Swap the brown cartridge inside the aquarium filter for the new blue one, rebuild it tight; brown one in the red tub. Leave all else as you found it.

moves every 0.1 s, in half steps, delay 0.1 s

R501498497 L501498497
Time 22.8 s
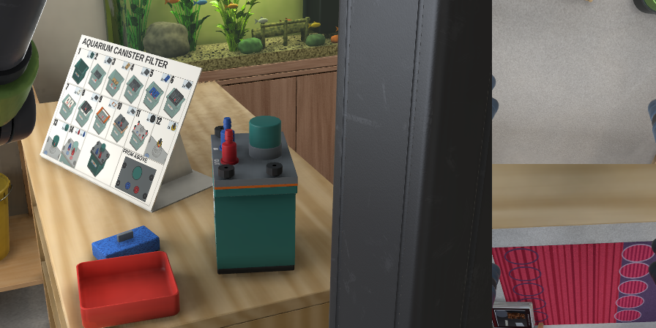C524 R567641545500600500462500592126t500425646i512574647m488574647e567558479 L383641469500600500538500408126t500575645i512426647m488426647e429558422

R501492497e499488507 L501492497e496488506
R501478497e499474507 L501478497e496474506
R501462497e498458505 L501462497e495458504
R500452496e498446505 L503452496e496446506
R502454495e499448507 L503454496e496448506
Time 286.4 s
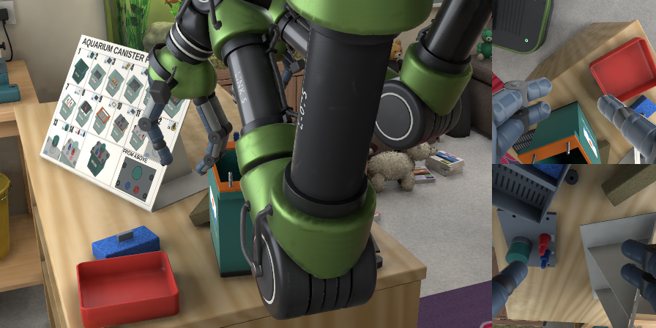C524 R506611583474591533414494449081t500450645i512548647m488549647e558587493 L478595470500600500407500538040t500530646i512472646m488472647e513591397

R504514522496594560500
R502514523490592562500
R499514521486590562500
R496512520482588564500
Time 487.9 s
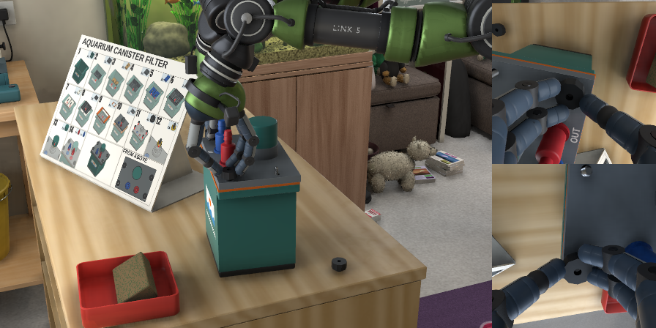C524 R484616552499599486526487404012t500486643i512511644m488518646e577542568 L490615508511599507402512486012t500513644i512480648m488489645e593554491

Rt500526487i500486494 Lt500493497i500513495m500502499
Rt500525487m500472487 Lt500494498i500513496m500501500
hold
Rt500524488i500487494m500473487 Li500515494
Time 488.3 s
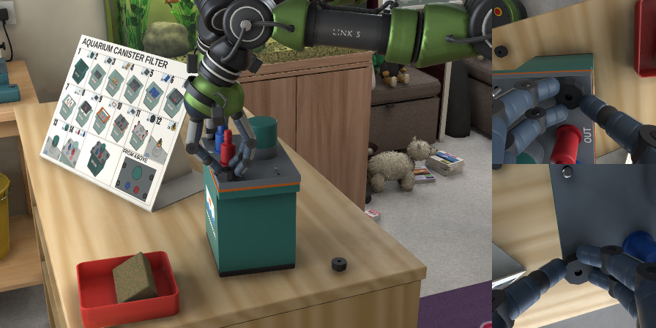C524 R484616552498599486518487403012t500486643i512511645m488518646e576541568 L490615509512599506401512500013t500514644i512479648m488488645e592554490

R448404485t500523489m500473488 L486468502503500510500t500494498i500514495
hold
hold
R448406485
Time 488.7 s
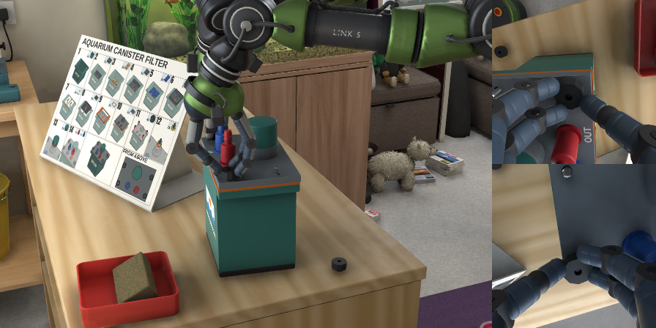C524 R484616552497599486518487403012t500485643i512511645m488518646e577541568 L490615509512599506401512501013t500514644i512479648m488488646e592554490

Rt500520490i500489495m500477489 Lt500495498i500511496m500501500
R453408485492498526500t500509496i500495498m500490496 L488466499500498509500t500498500i500505499
R457412485494496525500t500499500i500501500m500500499 L488468497500494509500t500501500i500501500m500499500
R461416488494484525500t500498500i500502500m500501500 L488468494500482509500t500503500i500499500m500498500
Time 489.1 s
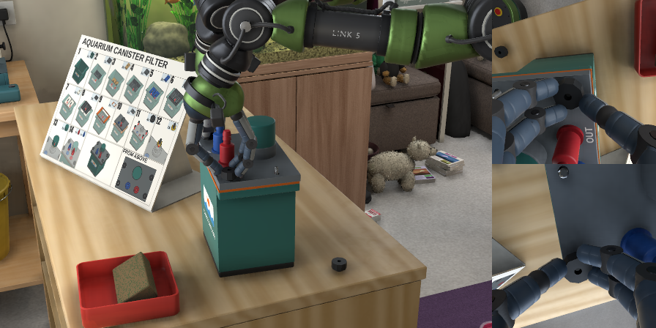C524 R483615551496599486519487403013t500485644i512512645m488519647e576541568 L490615508512599506401512500014t500513645i512478648m488487646e592554490

R463420489495470522500t500497500i500503500m500502500 L488470494500468509500t500504500i500498500m500497500
R463428489497442521500t500497500i500504500m500503500 L491472491502440508500t500504500i500496499m500496500
R465434488499416521500t500493501i500509501m500506500 L492472493503410507500t500509501i500493499m500490501
R465440488501394521500t500493501i500509501m500505500 L492472493504386509500i500496499m500488501
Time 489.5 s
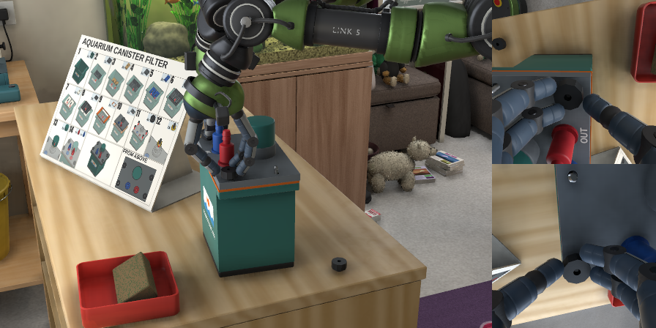C524 R483615552499599486537487408020t500481644i512515645m488522647e579544569 L490615508511599508403512481021t500518645i512475648m488484645e592554491

R468444489501384520500t500494501i500508501m500503500 L488466494503376510500t500507500i500500499m500488501
R472448492502382519500i500505501 L482458500504374513500t500504500m500494500
R475452494502380517500 L476448501503372516500m500499500
R477454493503380516500 L469440504506372517500i500502500m500502500
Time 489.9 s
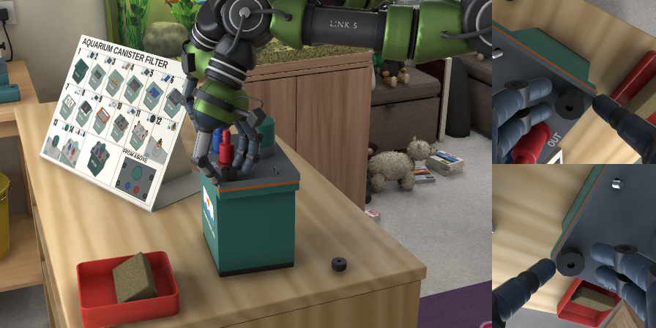C524 R482614550506599488584488448032t500475645i512523646m488526647e583549572 L491616506505599513436514425035t500526645i512474647m488473646e590552494

R480456494503382516500i500501500 L461430507507374519500
R479456493502410517500 L461428506506404522500
R477456493499446516500 L459426507504442522500
hold
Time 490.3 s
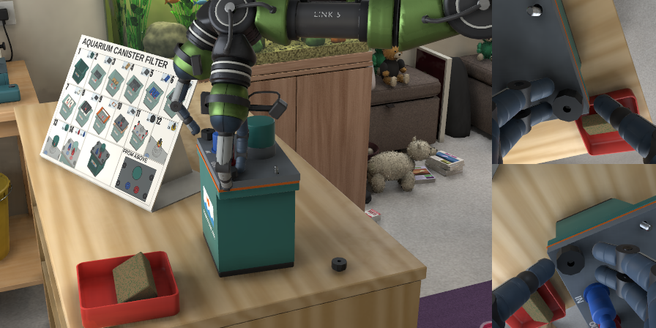C524 R482614550510599495599490504033t500475645i512524647m488526647e584551575 L492617506497599513492512401034t500526645i512475646m488474646e584546496

hold
hold
hold
R470446492496500515500 L459426511
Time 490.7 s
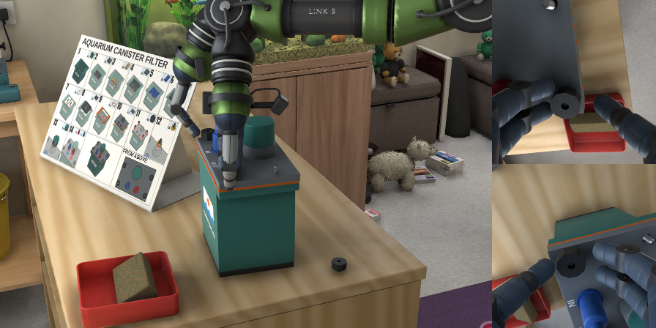C524 R482615551511599495599490509033t500475645i512525647m488526647e584550575 L491616506496599512499512401034t500526645i512475647m488475646e584545496

R465442492 L458424514
R463440491
R465440492495500518500
R470440492
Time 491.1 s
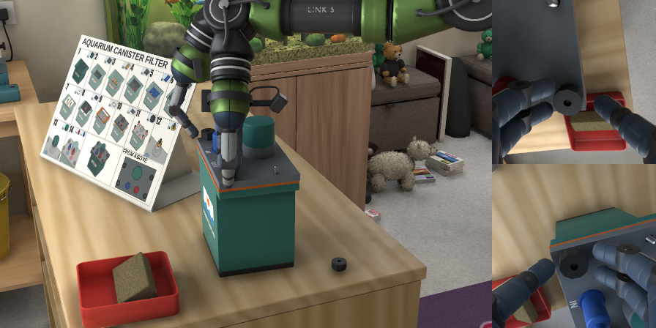C524 R481615551512599495599489509033t500475645i512525647m488526647e582549575 L491616507496599512498512401034t500526645i512475647m488475646e583545497

hold
hold
hold
hold
